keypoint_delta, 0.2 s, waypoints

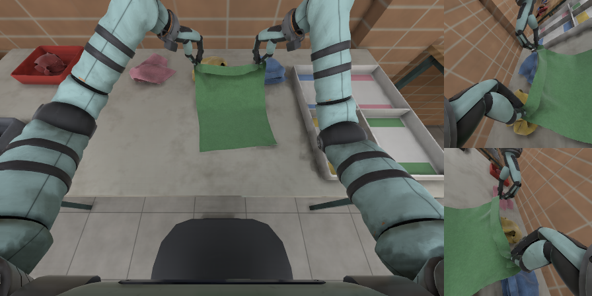R 122 301 466, -6 100 6, -72 -9 69, 0, tips 13 39 102, 17 47 104, 4 45 104. L -81 304 467, 6 100 6, -70 9 -71, 0, tips 11 -35 103, 14 -46 105, 3 -44 104. Base. Head 0 49. Camera 445, 0 89 45, 100 0 0

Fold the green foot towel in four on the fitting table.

R500500500t502515493i500488494m500496497 L500500500t504480491i503516493m500507497 B500500500
